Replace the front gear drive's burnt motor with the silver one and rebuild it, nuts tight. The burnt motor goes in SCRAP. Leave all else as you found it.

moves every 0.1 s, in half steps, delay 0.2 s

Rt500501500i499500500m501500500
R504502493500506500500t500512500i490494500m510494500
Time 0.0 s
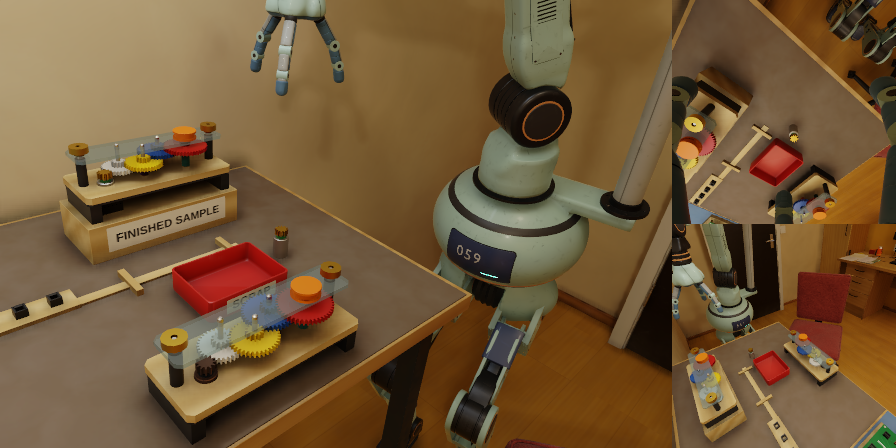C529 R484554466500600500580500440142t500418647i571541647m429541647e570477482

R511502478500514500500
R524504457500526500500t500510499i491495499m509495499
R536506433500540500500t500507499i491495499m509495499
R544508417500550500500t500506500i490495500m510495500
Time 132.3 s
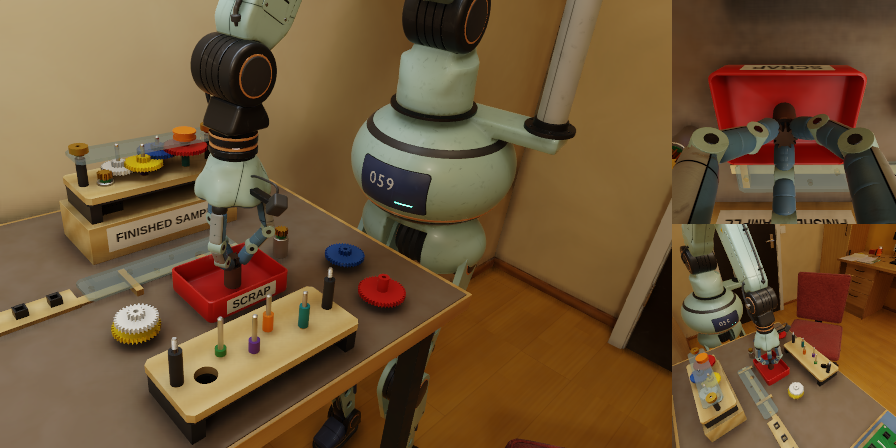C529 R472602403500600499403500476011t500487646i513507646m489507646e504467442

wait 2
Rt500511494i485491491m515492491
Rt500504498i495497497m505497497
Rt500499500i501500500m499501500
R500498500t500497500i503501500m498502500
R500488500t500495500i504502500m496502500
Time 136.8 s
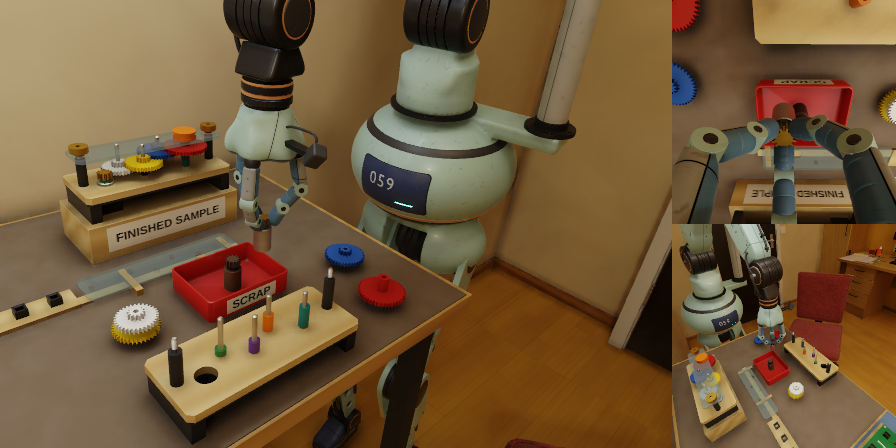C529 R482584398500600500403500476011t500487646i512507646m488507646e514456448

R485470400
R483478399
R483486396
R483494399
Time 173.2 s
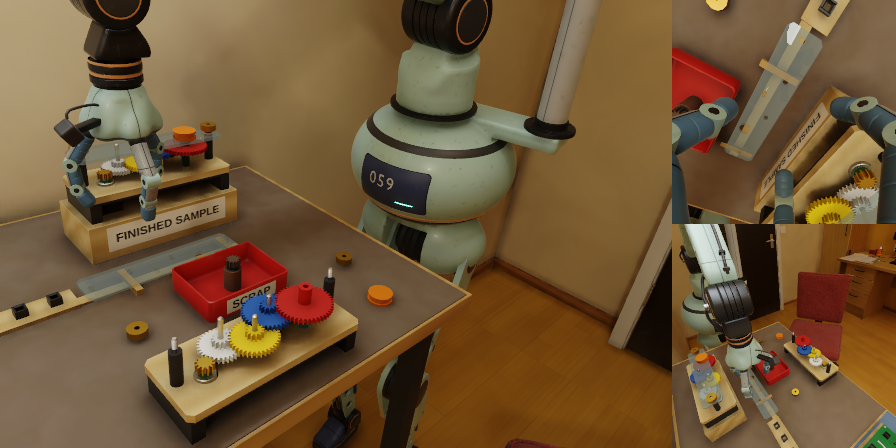C529 R437588407501600501431500572084t500450646i543525647m457525646e491471450

R502548501499500502500
R502522501
hold
R500500500
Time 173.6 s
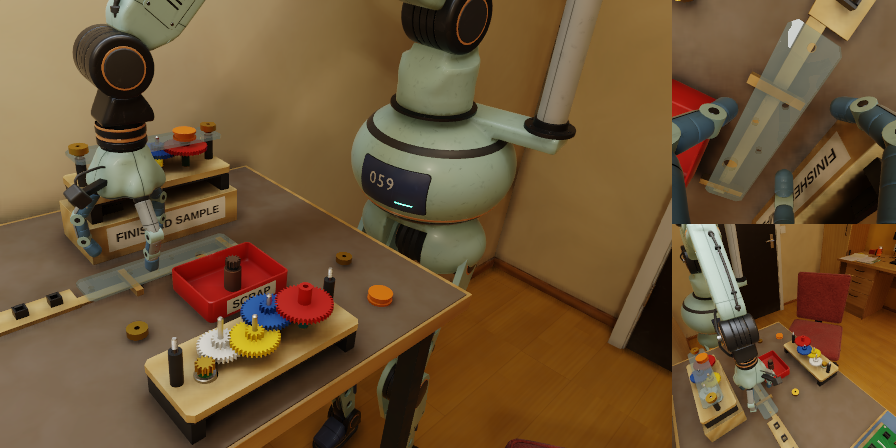C529 R437605407500600501431500572084t500450646i543525647m457525646e486481446

hold
R500502500
R500514497500498500500
R500526497
R501530498
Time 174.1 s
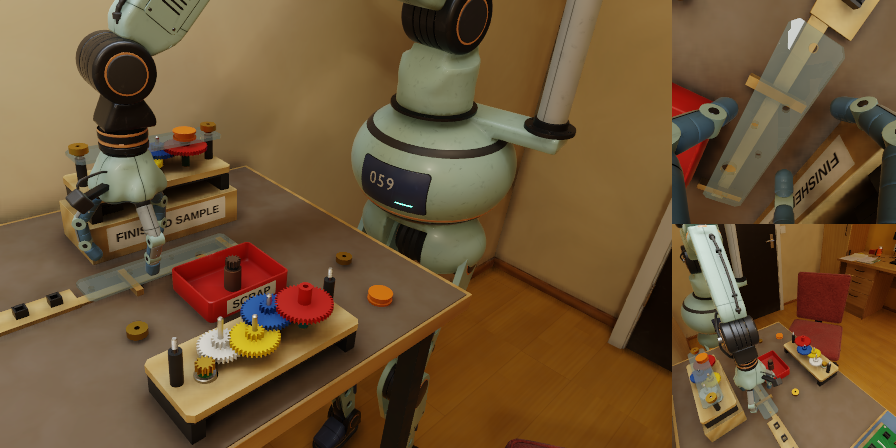C529 R437606407500600500431500572084t500450646i543525647m457525646e486481446

R500524500
R500516500
hold
hold
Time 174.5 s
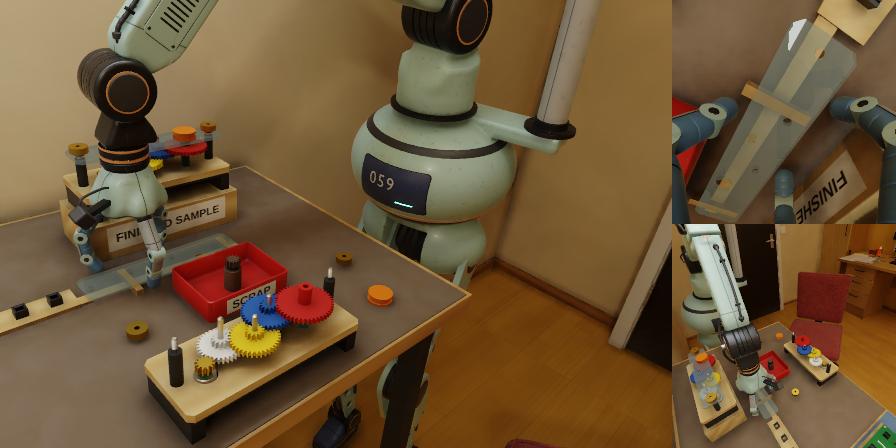C529 R437611407500600500430500572084t500450646i543525647m457525646e485485444

hold
Rt500505500i496498500m504497500
hold
Rt500505500i496498500m504498500
Rt500505500i496497500m504498500
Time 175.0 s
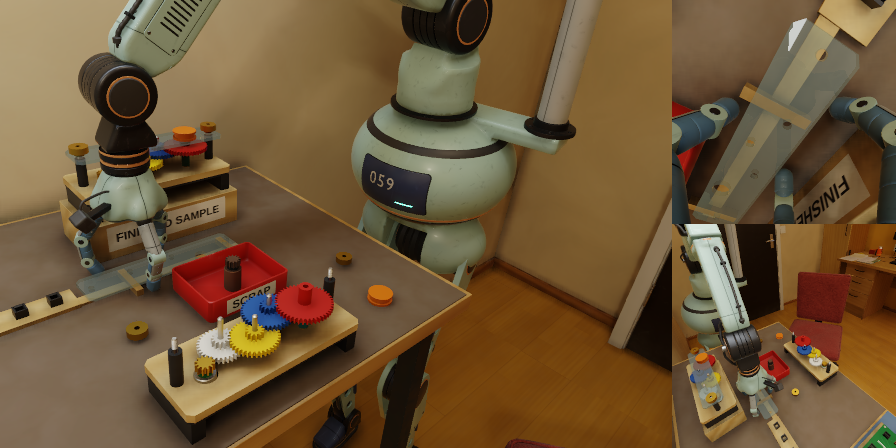C529 R437612407500600500430500572080t500453646i542524647m459524646e485486444

Rt500505500i496497500m504498500
Rt500499500i496497500m504498500
Rt500499500i500500499m504497500
Ri501500500m504497500
Rm504497500
Rm504497500
Rm504497500
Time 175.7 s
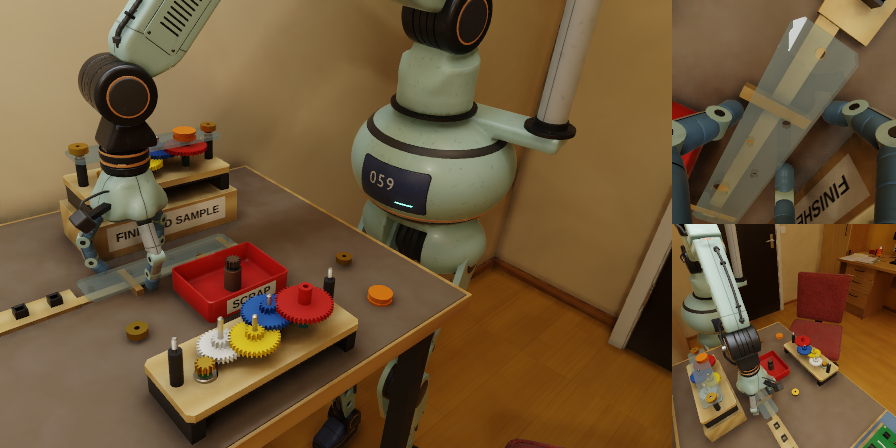C529 R437612407500600500430500572071t500455647i538522647m465521647e485486444

Rm504497500
Rm505497500
Ri499500500m501499500
Rt500505499i494497499m505495498
Rt500510498i488493497m510492496
Rt500513498i485492497m514490495
Ri490493498
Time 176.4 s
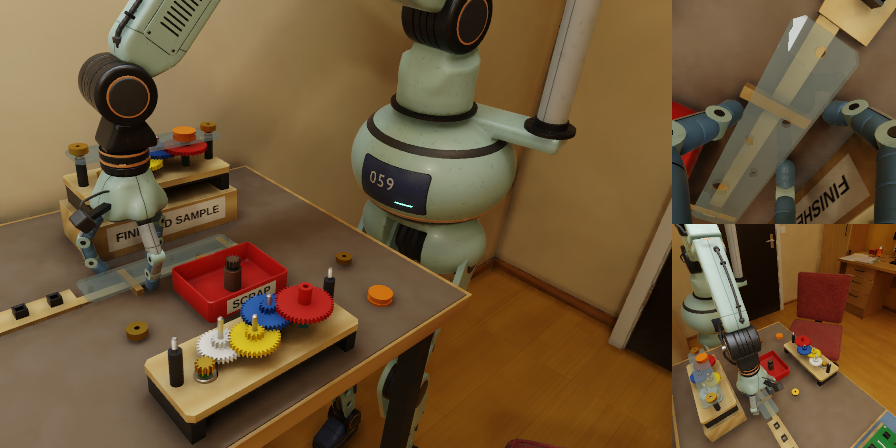C529 R437612407500600500430500572066t500455646i536521646m469520647e485486444

Rt500515498m509490497
Ri498493499m504489498
Rt500514498
Ri499492499m504488498
Rm503487497
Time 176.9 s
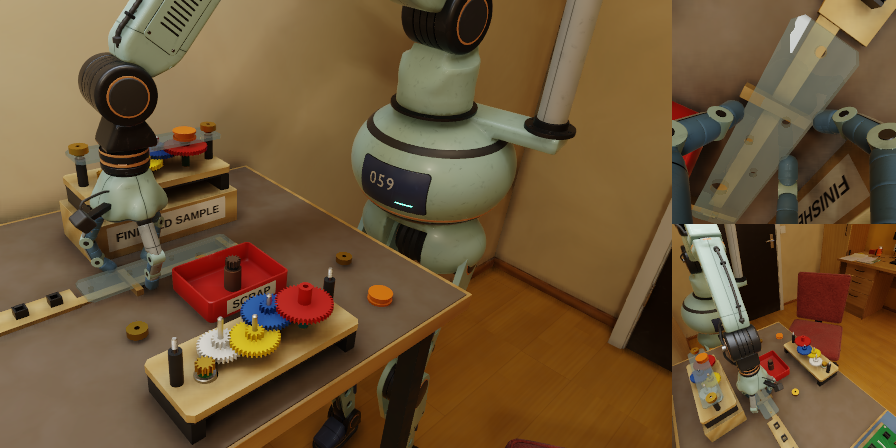C529 R437612407500600500430500572056t500456647i528519645m476518645e485486444

R500492500
R500478500t500514497i499491498m502487497
R500462500
R502452501i500492499m502488498
R500448500
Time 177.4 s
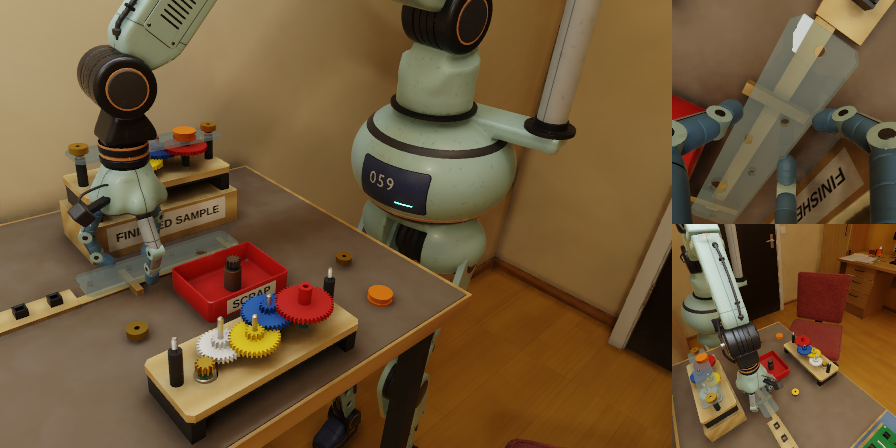C529 R437609407500600500430500572056t500455647i528518645m475517645e485484444

R500446500i502492500m502488498
R500446500
R500446500
R500446500
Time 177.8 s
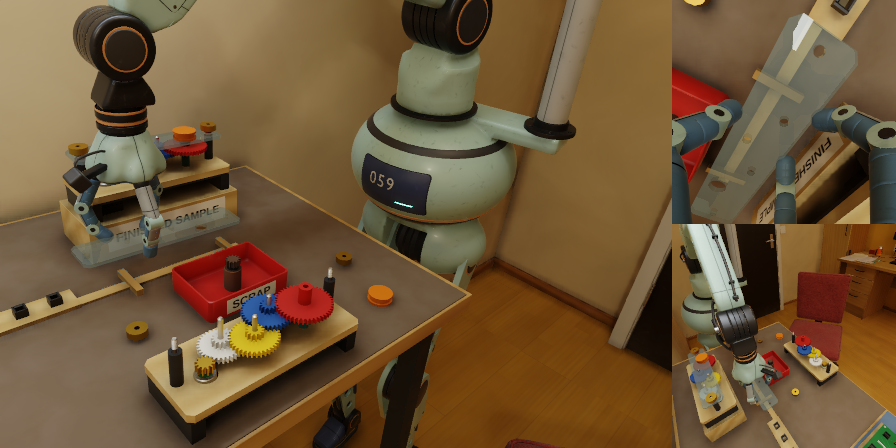C529 R437597407500600500430500572057t500454647i529517645m475516646e488477447

R500446500
R500446500
R500446500
R501446498
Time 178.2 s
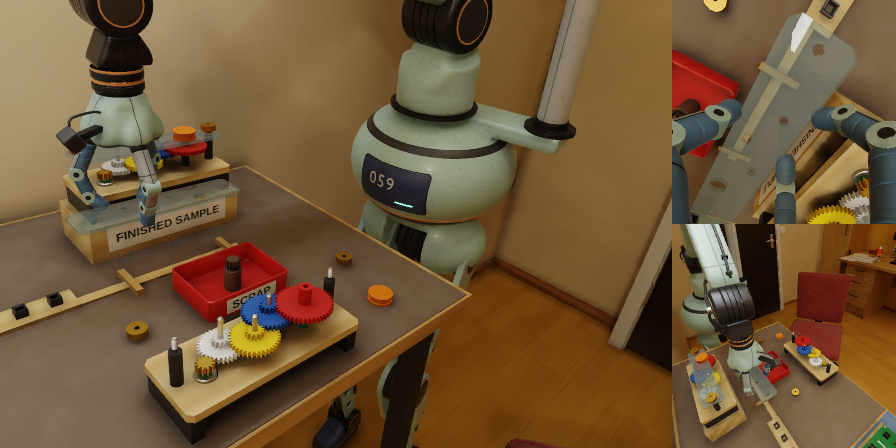C529 R437585407500600500430500572057t500454647i529517646m475516646e492471450

R503444497
R520456480
R546474450
R565492427
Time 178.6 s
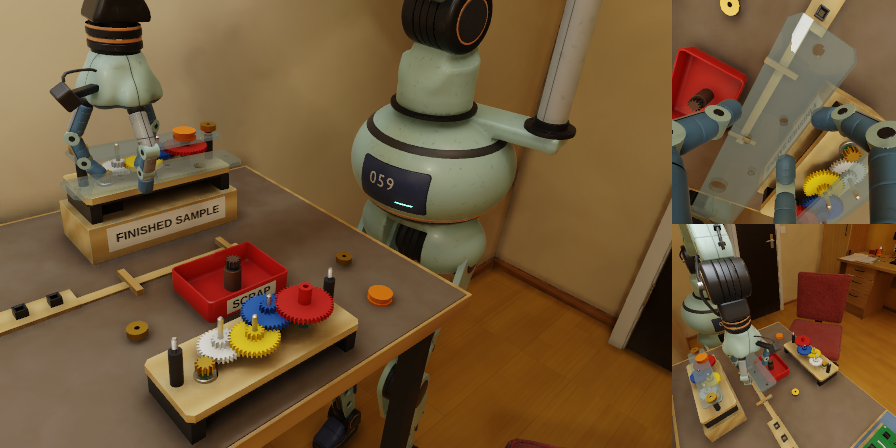C529 R438573406500600500430500572057t500454647i529517646m475516646e495465453

R572506419
R572516419
R572526419
R570530421
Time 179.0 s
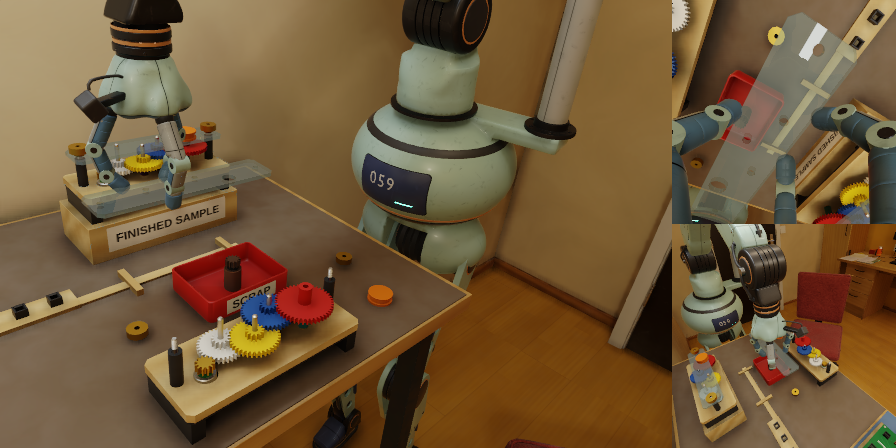C529 R452573390500600500430499572057t500454647i529517646m475516646e502464447

R572530419
R573532420
R571530423
R555528439
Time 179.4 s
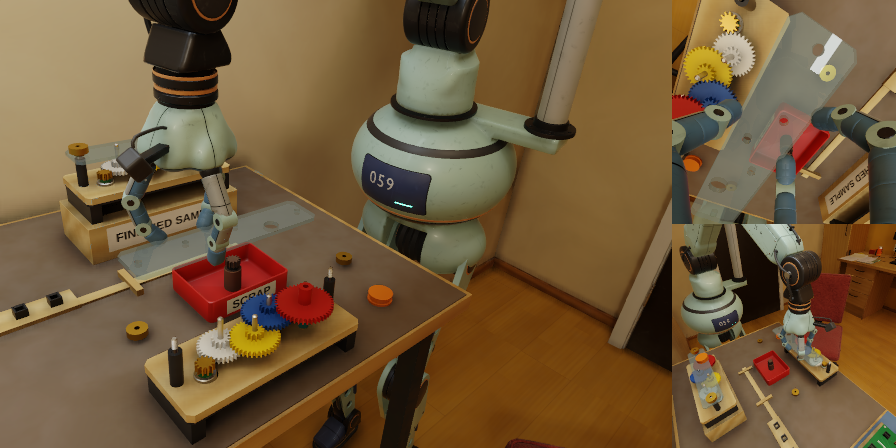C529 R468579373500600501430499572057t500454647i529517646m475516646e507470437

R532530462
R513524485
R505512497
hold
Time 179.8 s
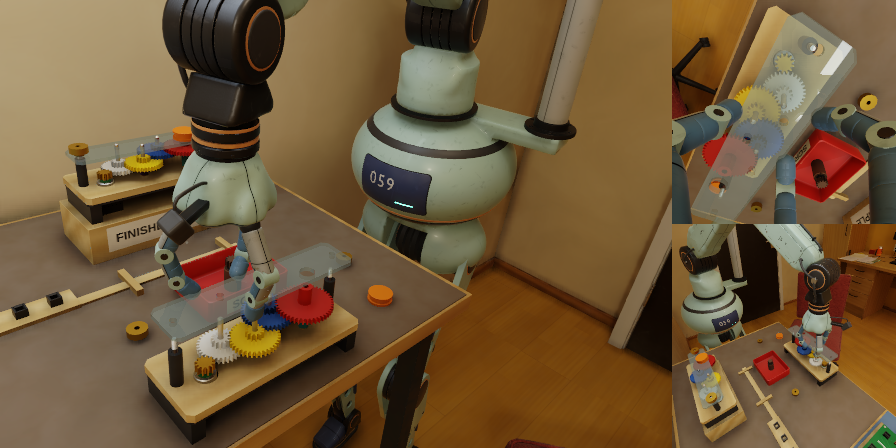C529 R478586362500600501430499572057t500454647i529517646m475516646e511477428

hold
hold
R496504502
R496510505500502497500
R496514505
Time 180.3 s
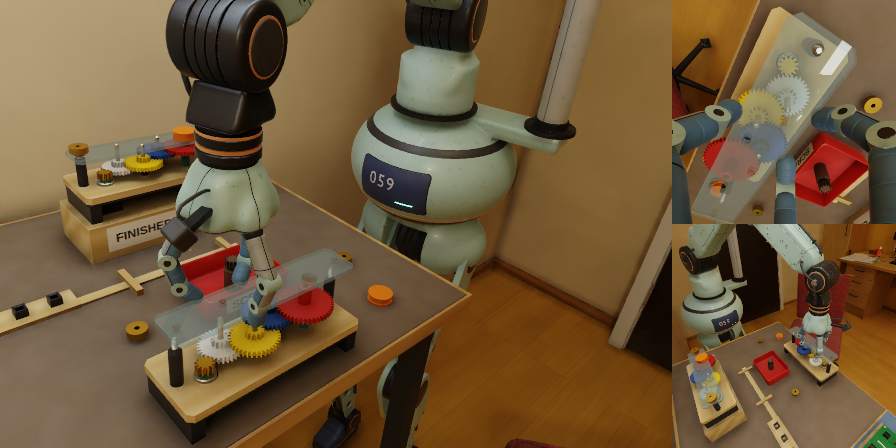C529 R478586362500600500430500572057t500454647i529517646m475516646e511478428

R497514503
R499512502t500516497m501489498
R500510500
R500506500
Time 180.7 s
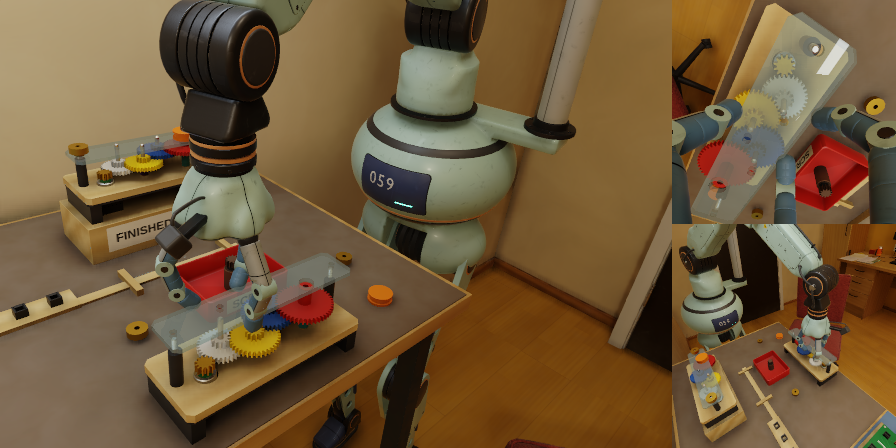C529 R477589362501600500431501572057t500454647i529517646m475516646e510479428

hold
hold
R500506500
R500512500
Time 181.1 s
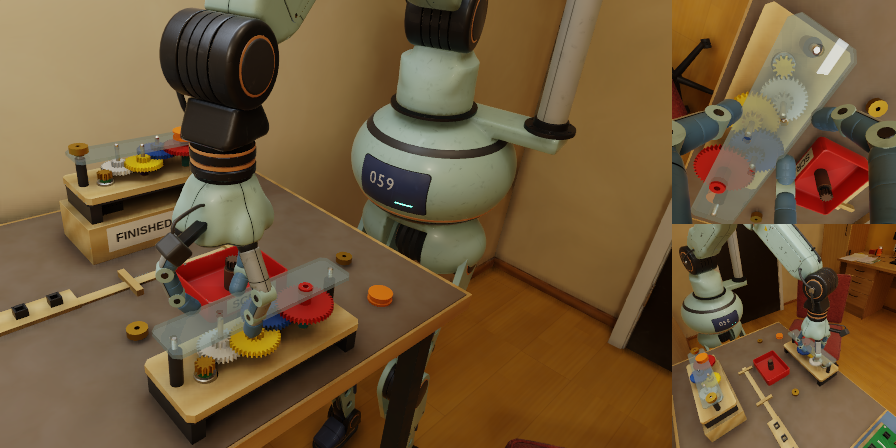C529 R477590362501600500431501572057t500454647i529517646m475516646e510480427

R500514500
R500512500
hold
Ri492496497m509493496
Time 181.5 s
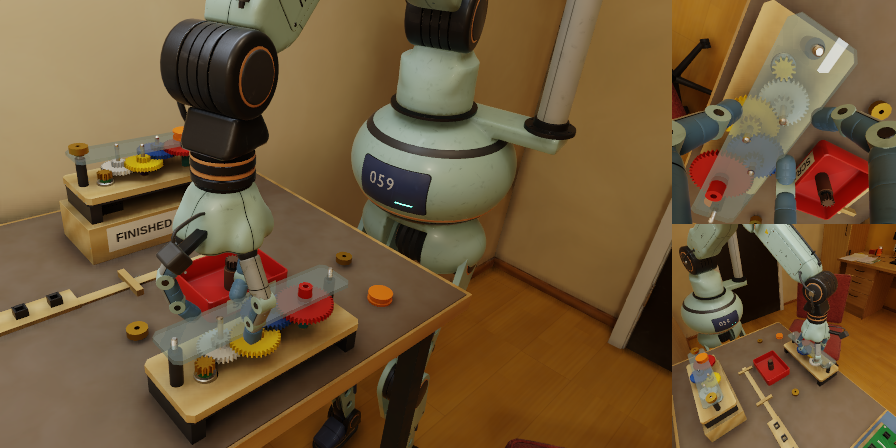C529 R477593362501600500431501572057t500454647i529517646m475516646e510481427

R500502500
hold
Rt500511498i497496499m505493498
Rt500503500i500498500m501497500
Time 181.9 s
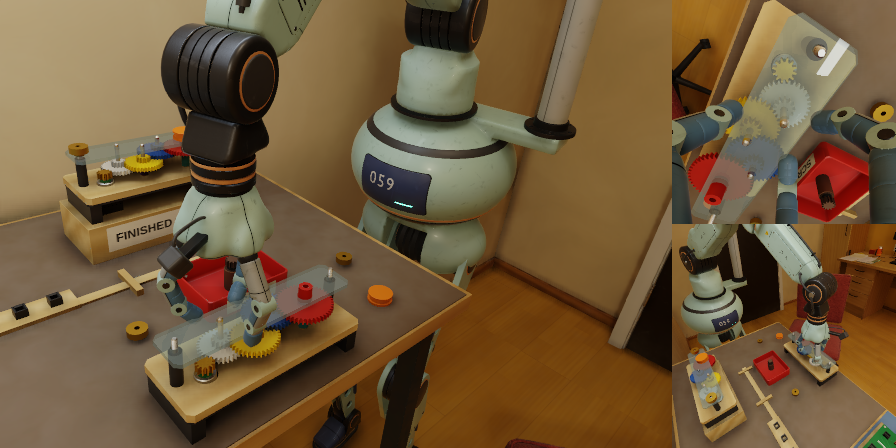C529 R478594362501600500431501572055t500455647i526518644m477518645e510481426

R500500500500498500500t500498500i502500500m498500500
Rt500497500i504501500m497501500
Rt500495500i506502500m495502500
Rt500490500i516507501m481508501
R500498500t500493500i514506502m483507501
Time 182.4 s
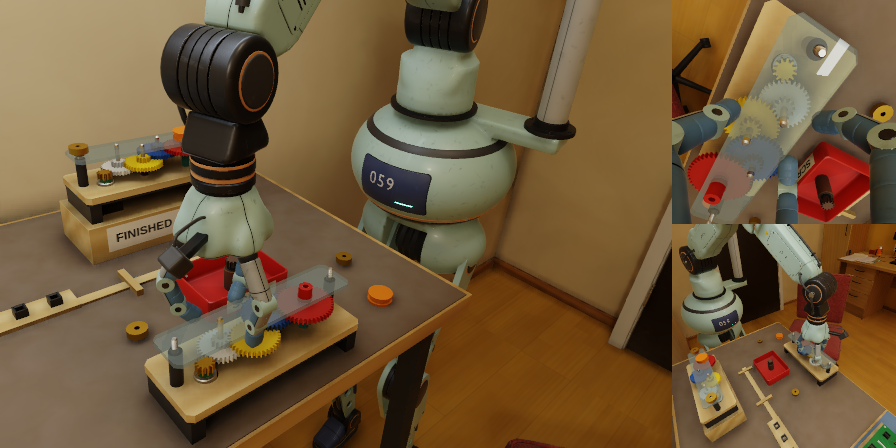C529 R477593362501600500430501572059t500452647i527519645m476518645e510481426

R500486500t500499500m487505501
R499470502500498500500t500506500
R492456503500482500500m498500500
R482452509500460500500
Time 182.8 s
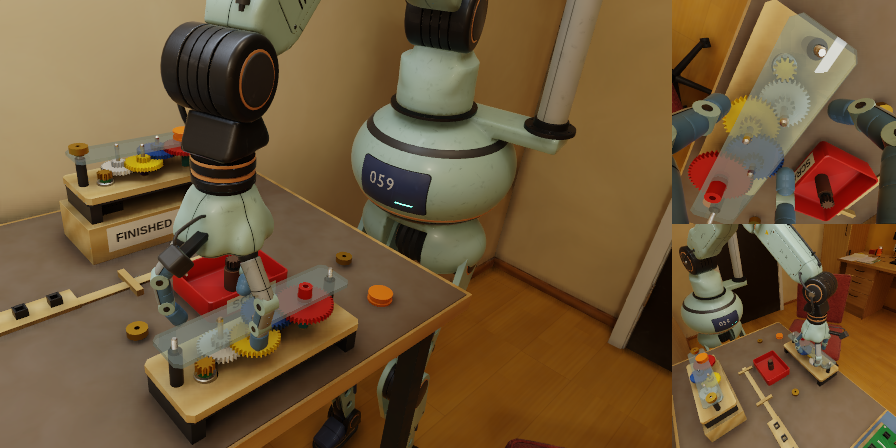C529 R477592362501600500430501572086t500444647i542525646m459525646e510481427

R470466514500436500500t500501500
R460486516500416500500
R458500519500410500500
R458502519498408499500
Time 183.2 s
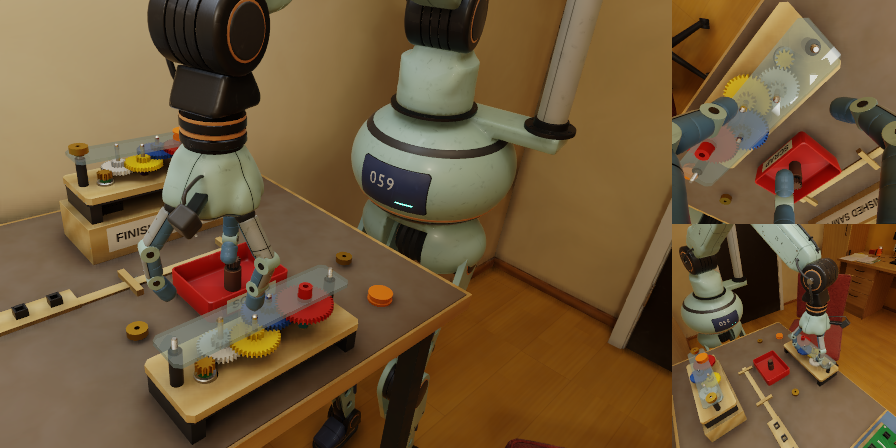C529 R474584364501600500413501549084t500450647i543525647m457525647e509476430

R456500518498406499500
R457502516499408502500
R459504517499408502500
R459506517500408500500
